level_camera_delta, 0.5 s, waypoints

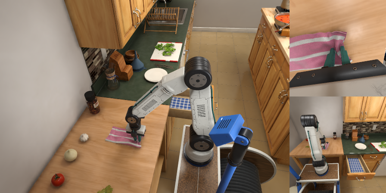R -125 994 723, 0 100 0, 96 0 -29, 18. Camera 1924, -5 66 75, 100 8 0

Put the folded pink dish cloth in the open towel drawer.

R494505502500500500486
